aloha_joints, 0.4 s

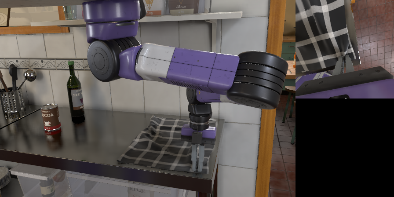R joints 66 89 -120 142 -112 77 -146, 559 -42 895, -8 -6 -99, 71 -71 -2, 9. Torso joints 478. Camera 56 -740 1416, 41 86 -30, 90 -44 -5
[1.157, 1.548, -2.103, 2.485, -1.946, 1.346, -2.546, 0.08, 0.478]

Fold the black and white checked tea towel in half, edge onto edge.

[1.168, 1.558, -2.100, 2.470, -1.937, 1.335, -2.574, 0.23, 0.478]
